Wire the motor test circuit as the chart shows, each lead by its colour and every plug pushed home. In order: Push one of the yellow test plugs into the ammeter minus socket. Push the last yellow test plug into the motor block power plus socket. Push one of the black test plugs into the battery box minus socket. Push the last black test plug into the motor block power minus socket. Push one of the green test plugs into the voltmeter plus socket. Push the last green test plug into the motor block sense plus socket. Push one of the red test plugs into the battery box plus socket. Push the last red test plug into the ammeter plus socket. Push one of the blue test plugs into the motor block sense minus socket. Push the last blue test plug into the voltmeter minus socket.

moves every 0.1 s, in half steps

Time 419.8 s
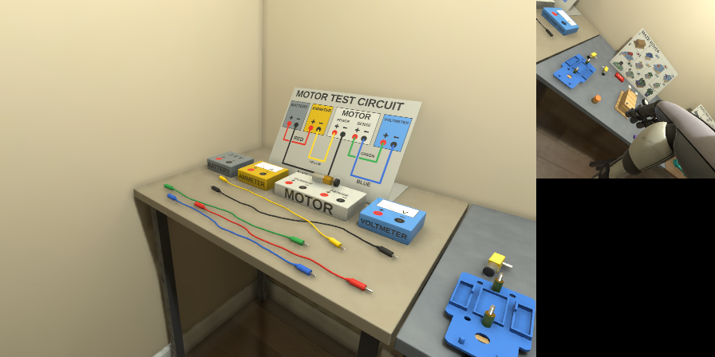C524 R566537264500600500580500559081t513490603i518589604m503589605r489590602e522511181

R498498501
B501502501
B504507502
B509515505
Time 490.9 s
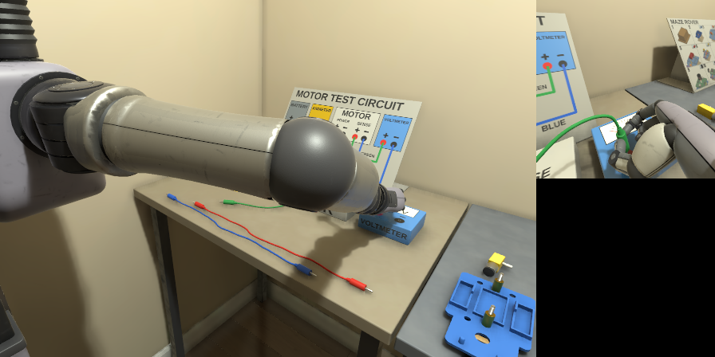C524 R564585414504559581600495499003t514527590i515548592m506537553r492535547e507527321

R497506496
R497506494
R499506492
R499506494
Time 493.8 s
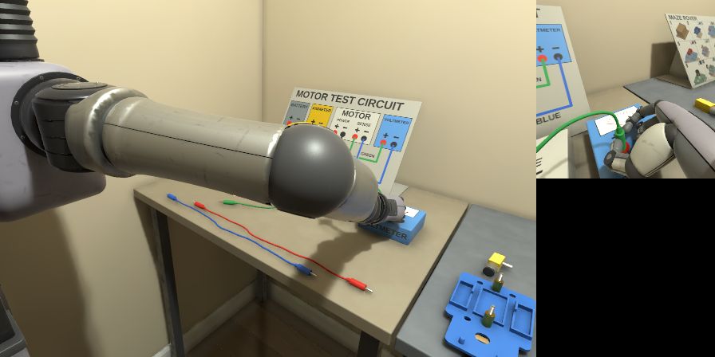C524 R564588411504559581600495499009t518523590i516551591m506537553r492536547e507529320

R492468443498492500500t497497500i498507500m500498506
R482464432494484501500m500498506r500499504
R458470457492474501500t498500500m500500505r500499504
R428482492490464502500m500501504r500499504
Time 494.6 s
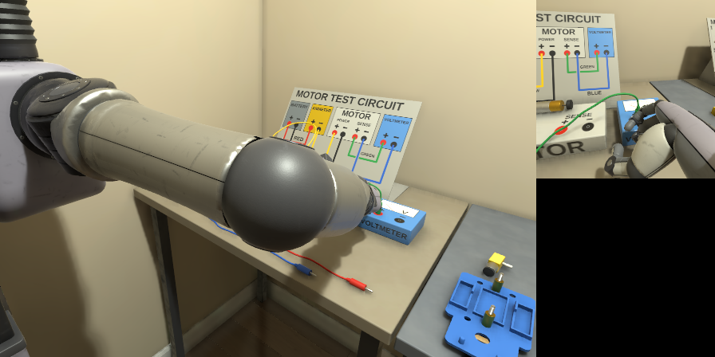C524 R545584407479566572595497531013t514521590i514557591m506536562r492534555e500528307

R392506554485452497500
R392504554487452496500
R394504553487452494500
R391504552487452494500
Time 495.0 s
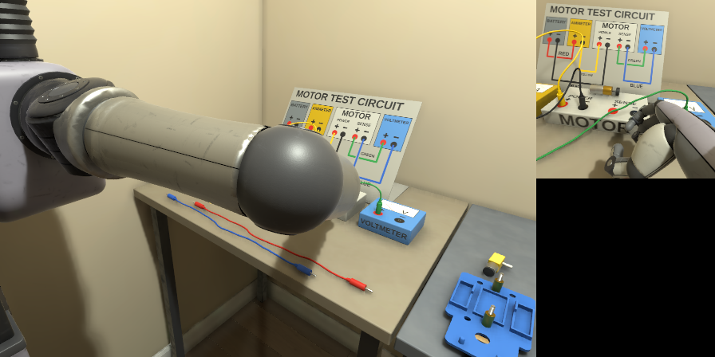C524 R527585415463572558583498555013t514521590i514557591m506537562r492534555e502527310

R391504550486452492500
R391504548488452492500m500500501
R391504548490452492500e525484552
R389504550490452492500e527486560
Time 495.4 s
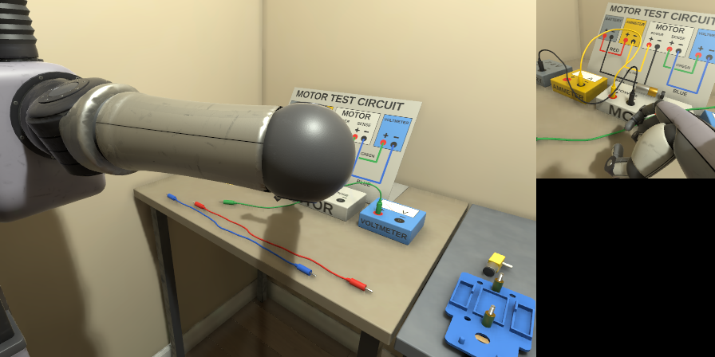C524 R507586423452578539562499578013t514521590i514557591m506536563r492534555e506523318

R389506552490452490500
R389504552492452489500
R391506552492454487500
R393506551494454489500
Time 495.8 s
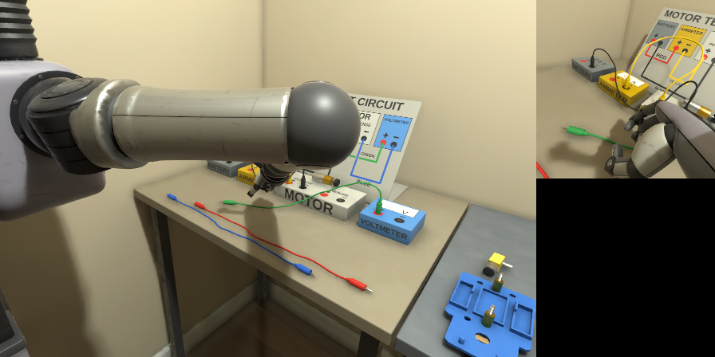C524 R491587430449583523542500591013t514521590i514557591m506536563r492534555e510520330

R401510548494460489500
R410518540496466490500
R432528528497478494500
R454536516
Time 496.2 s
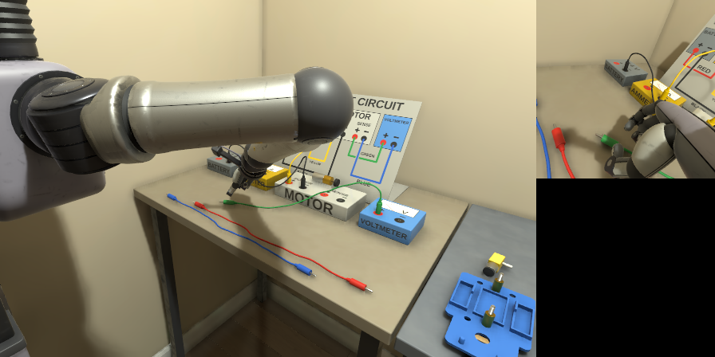C524 R475591436450586510521501598013t514521590i514557591m506536563r492534555e512518345

R475530508
hold
hold
hold
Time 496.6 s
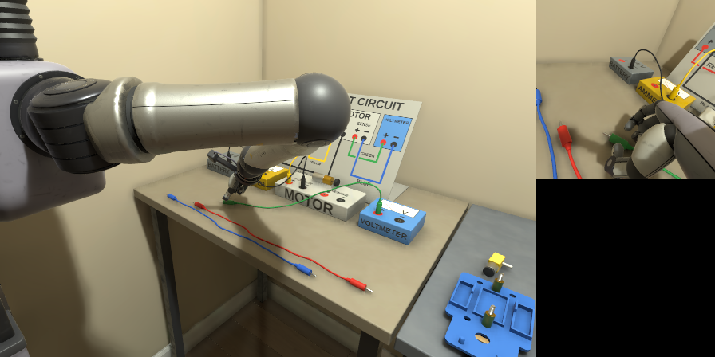C524 R473594437450586509520501598013t514521590i514557591m506536563r492534555e512520349

hold
R502516512502498498500
R506532521503496495500
R506540521
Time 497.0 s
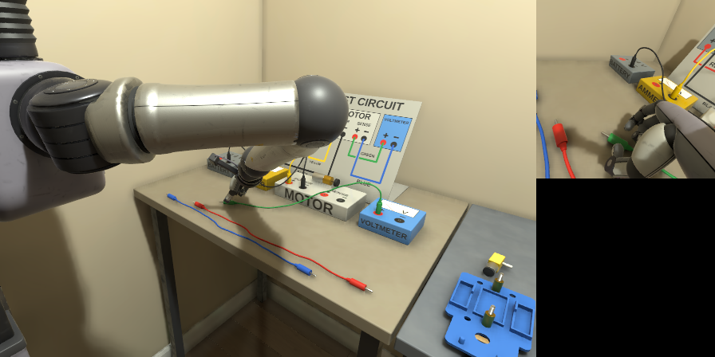C524 R474597439451587510519500598013t514521590i514557591m506536563r492534555e512521351

R504538513
R503528506
R502520500
R500514500
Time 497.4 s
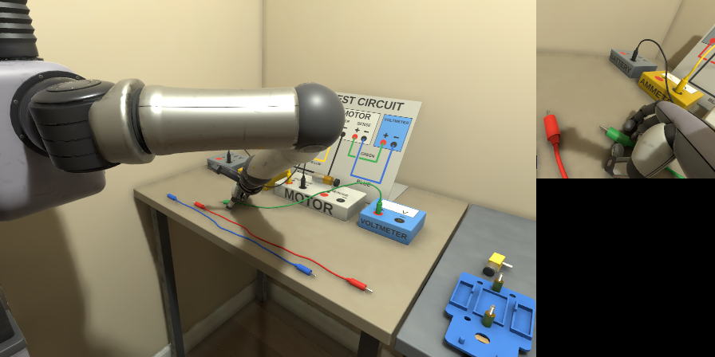C524 R474602440451587510519499598013t514521590i514557591m506536563r492534555e512523354

R498510500
hold
hold
Ri500501501
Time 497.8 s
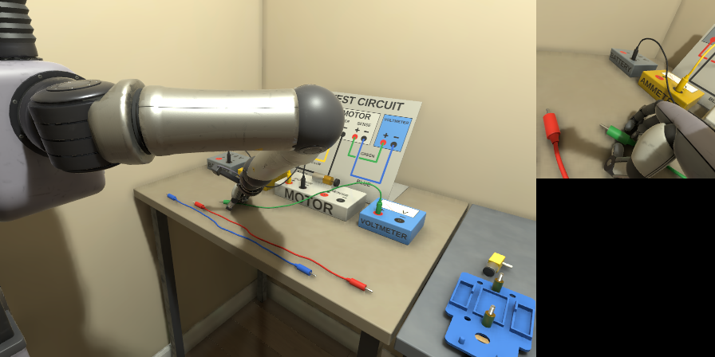C524 R474602440451587510519499598013t515521590i514557591m506536563r492534555e512524354

Rt500505501i501496501
R498502500
Ri500495500
Rt499503500i500495500
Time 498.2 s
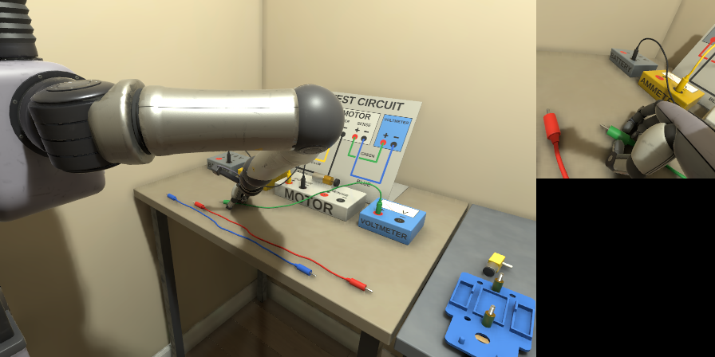C524 R474602440451587510519499598007t516525591i515553592m506536563r492534555e512524354

Ri500495500
Rt499499500i501495500
Rt499496500i501495500
R500502500t499499500i500499500
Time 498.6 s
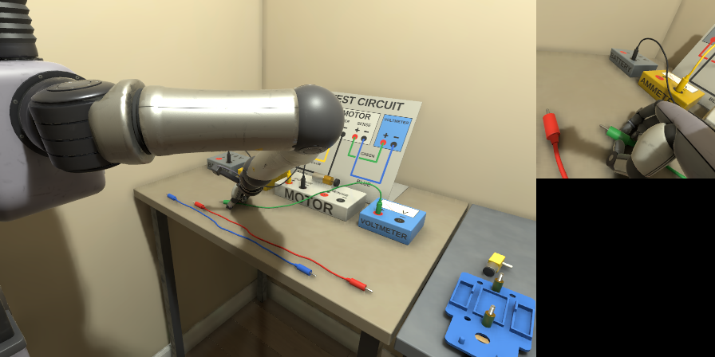C524 R474602440451587510519499598005t515524590i516547592m506536563r492534555e512524354

Rt500505498i501496498m500500498r500500499
Rt500512496i501492495m500500497r500500497
Rt501515493i503488492
R498498500t501512495i502489494m500500497
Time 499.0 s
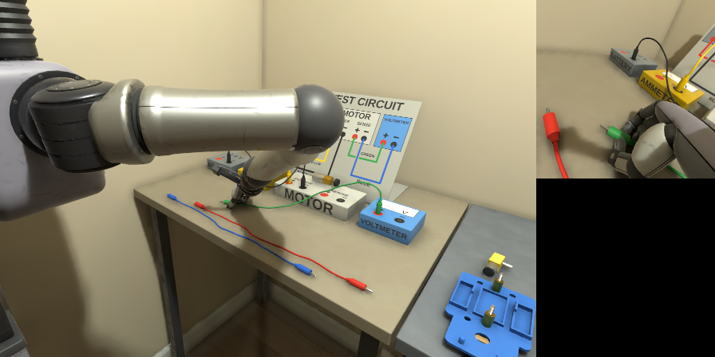C524 R475602440451587510519499598002t515527589i516547591m506537560r492534553e512524354

R498494500t501513494i503489493m500500497r500500498
R498482500i503488493r500500498e501492492
R498468500500500498500t501509496i502492495m500500497r500500498e500482490
R502454498495496493500t500505498i501495498r500500498e499462492
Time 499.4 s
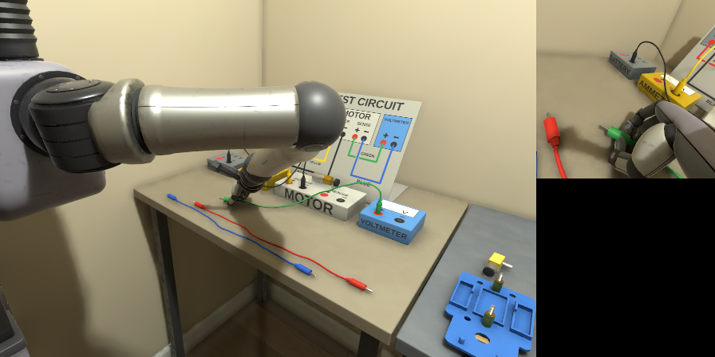C524 R475599440452587510519499598002t515527590i517547591m506537557r492534551e512523353

R507444495490492488500m500500497r500500498
R510438490484486478500r500500498
R514438485479482471500m500500498r500501498
R522442478476480466500
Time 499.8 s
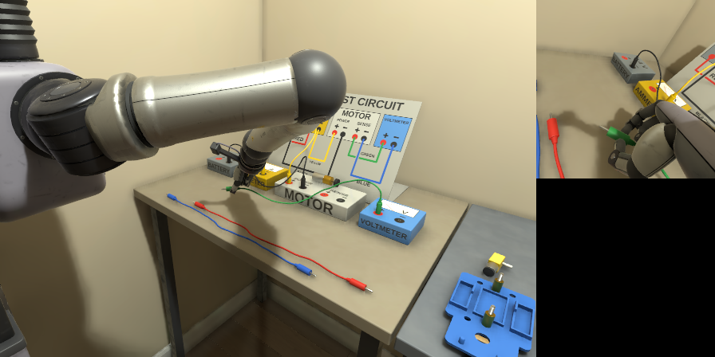C524 R477591438461592500513505599002t515527590i516547592m506537554r492534549e511513353

R532448474477480463500t501506497i501494496m500501499
R543456470479482461500t501508496i501493495r500501499
R549462469479482459500t501509496i502491495m500501499
R553466468482484456500t501508497i502493496
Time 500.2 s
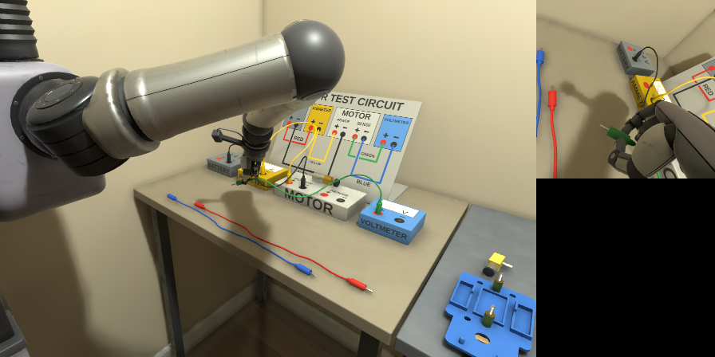C524 R486583432486598484503516599002t515527590i517547591m506538553r492536547e509506351

R555470466484484456500t501509496i502492495
R557474466488486455500t501508497i500493496r500501499
R559476463490486455500t501506497i499495497
R559476463494486454500i498495497
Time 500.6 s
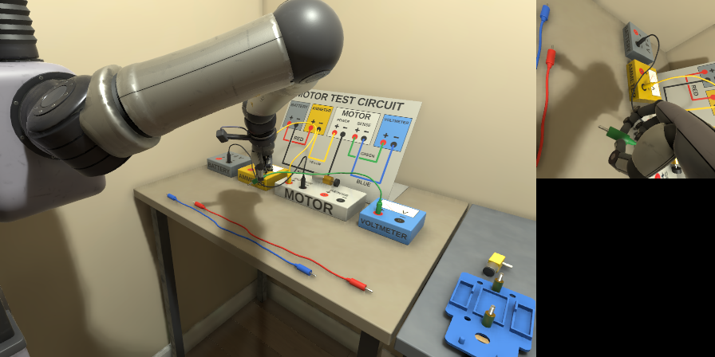C524 R495579427509597478500522598002t514527590i518547591m506538553r492536546e508500348

R559474463496486454500
R560476469500486453500
R563478475504486455500
R564482483506484454500
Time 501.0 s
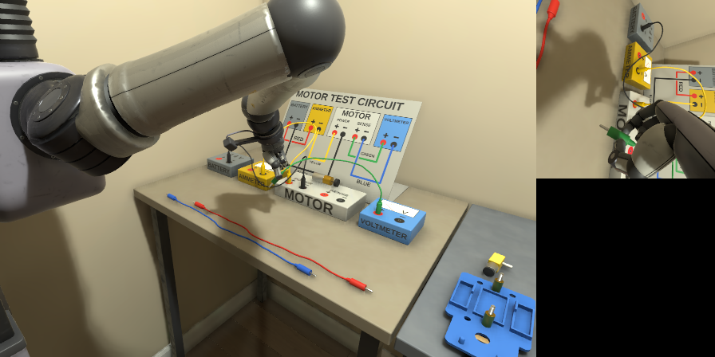C524 R508574421539590481498521598003t515527590i516547591m506538553r492537546e507498342

R566482493508484456500
R565486503511482457500
R563488511513480459500
R561492522517480458500
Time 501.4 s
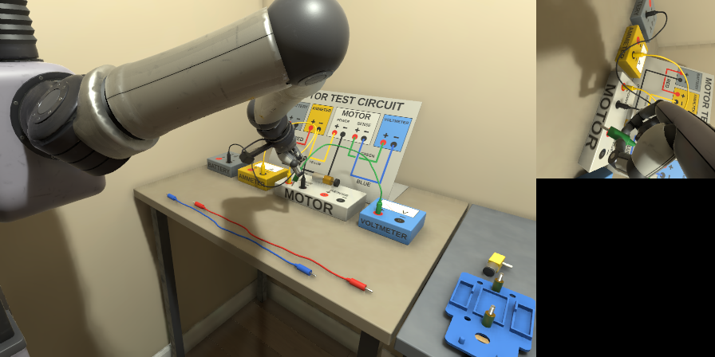C524 R520572422561579493492516598003t515527590i516547591m506538553r492537546e507499337

R556494531517478460500
R553498537520476462500e512538500
R550502542520476464500i501495498e514542500
R548508540522474464500t501507497i501494497e515554495
